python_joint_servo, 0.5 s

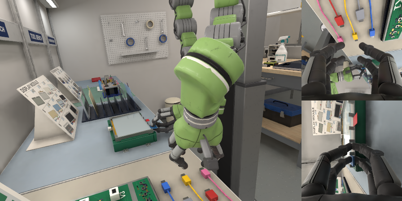R joints -82 17 10 37 73 114 73, 359 130 46, 89 -34 -30, -33 -4 -94, 0, tips 18 -4 144, 18 5 145, -18 8 147, -18 -6 146. L joints 53 -1 58 34 128 153 -126, 339 459 99, -9 -44 -90, 98 -21 0, 31, tips 18 23 146, 18 -23 146, -18 -23 146, -18 22 146. Torso joints 848. Base. Camera 494 805 371, -18 -94 -30, -97 22 -10
right.servo_j([-1.440, 0.296, 0.167, 0.644, 1.283, 1.996, 1.270])
right.gripper.move(0.000)
right.move_thumb(0.018, -0.004, 0.144)
right.move_index(0.018, 0.005, 0.145)
right.move_middle(-0.018, 0.008, 0.147)
right.move_ring(-0.018, -0.006, 0.146)
left.servo_j([0.921, -0.016, 1.006, 0.601, 2.233, 2.669, -2.204])
left.gripper.move(0.031)
left.move_thumb(0.018, 0.023, 0.146)
left.move_index(0.018, -0.023, 0.146)
left.move_middle(-0.018, -0.023, 0.146)
left.move_ring(-0.018, 0.022, 0.146)
torso.move(0.848)
base.move(0.000, 0.000, 0.000)

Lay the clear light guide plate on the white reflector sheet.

right.servo_j([-1.440, 0.324, 0.138, 0.615, 1.299, 1.978, 1.303])
right.move_thumb(0.018, 0.014, 0.133)
right.move_index(0.018, -0.022, 0.126)
right.move_middle(-0.018, -0.025, 0.124)
right.move_ring(-0.018, 0.024, 0.125)
